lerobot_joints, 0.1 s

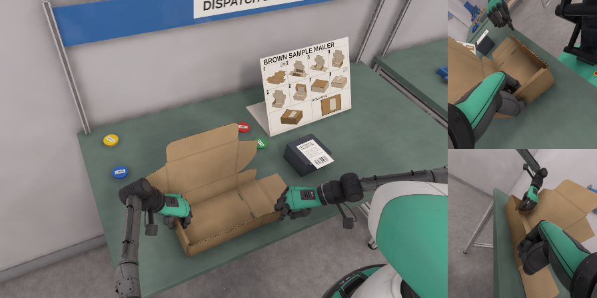R joints 52 78 -82 130 64 -16 -1, 366 -117 946, 19 28 -94, 52 78 33, 0, tips 21 44 81, 17 48 125, 6 43 74, -10 40 66, -22 39 60. L joints 66 36 -69 66 103 -79 -82, 515 158 921, 1 5 -100, 24 97 5, 3, tips 15 -39 123, 20 -58 125, 4 -57 124, -11 -55 119, -27 -54 108. Torso joints 340. Base. Camera 53 371 1834, 53 -41 -74, -55 -83 7
{"right_j1.pos": 52.4, "right_j2.pos": 77.8, "right_j3.pos": -81.9, "right_j4.pos": 129.8, "right_j5.pos": 63.9, "right_j6.pos": -15.7, "right_j7.pos": -1.2, "right_grip.pos": 0, "right_thumb_x.pos": 21.2, "right_thumb_y.pos": 43.7, "right_thumb_z.pos": 80.7, "right_index_x.pos": 17.2, "right_index_y.pos": 48.0, "right_index_z.pos": 124.6, "right_middle_x.pos": 6.3, "right_middle_y.pos": 43.4, "right_middle_z.pos": 74.2, "right_ring_x.pos": -9.7, "right_ring_y.pos": 39.8, "right_ring_z.pos": 66.5, "right_little_x.pos": -22.2, "right_little_y.pos": 38.6, "right_little_z.pos": 60.0, "left_j1.pos": 65.6, "left_j2.pos": 36.1, "left_j3.pos": -69.5, "left_j4.pos": 66.4, "left_j5.pos": 102.9, "left_j6.pos": -78.5, "left_j7.pos": -81.9, "left_grip.pos": 3, "left_thumb_x.pos": 15.3, "left_thumb_y.pos": -39.1, "left_thumb_z.pos": 123.3, "left_index_x.pos": 20.1, "left_index_y.pos": -58.3, "left_index_z.pos": 124.9, "left_middle_x.pos": 3.6, "left_middle_y.pos": -56.6, "left_middle_z.pos": 123.9, "left_ring_x.pos": -11.4, "left_ring_y.pos": -55.3, "left_ring_z.pos": 119.4, "left_little_x.pos": -27.1, "left_little_y.pos": -54.3, "left_little_z.pos": 108.5, "t1.pos": 340.2, "forward.pos": 0.0, "left.pos": 0.0, "turn_left.pos": 0.0}

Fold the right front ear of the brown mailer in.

{"right_j1.pos": 56.9, "right_j2.pos": 75.4, "right_j3.pos": -84.3, "right_j4.pos": 123.8, "right_j5.pos": 83.1, "right_j6.pos": -16.1, "right_j7.pos": -19.8, "right_grip.pos": 0, "right_thumb_x.pos": 21.2, "right_thumb_y.pos": 43.8, "right_thumb_z.pos": 80.7, "right_index_x.pos": 17.0, "right_index_y.pos": 47.7, "right_index_z.pos": 124.8, "right_middle_x.pos": 6.5, "right_middle_y.pos": 43.2, "right_middle_z.pos": 74.1, "right_ring_x.pos": -9.8, "right_ring_y.pos": 39.8, "right_ring_z.pos": 66.4, "right_little_x.pos": -22.2, "right_little_y.pos": 38.6, "right_little_z.pos": 59.9, "left_j1.pos": 65.3, "left_j2.pos": 35.5, "left_j3.pos": -69.8, "left_j4.pos": 65.1, "left_j5.pos": 102.7, "left_j6.pos": -78.3, "left_j7.pos": -82.6, "left_grip.pos": 0, "left_thumb_x.pos": 14.7, "left_thumb_y.pos": -65.1, "left_thumb_z.pos": 111.2, "left_index_x.pos": 20.1, "left_index_y.pos": -42.7, "left_index_z.pos": 118.3, "left_middle_x.pos": 4.3, "left_middle_y.pos": -48.3, "left_middle_z.pos": 119.8, "left_ring_x.pos": -11.3, "left_ring_y.pos": -54.1, "left_ring_z.pos": 119.0, "left_little_x.pos": -27.2, "left_little_y.pos": -54.3, "left_little_z.pos": 108.5, "t1.pos": 339.9, "forward.pos": 0.0, "left.pos": 0.0, "turn_left.pos": 0.0}
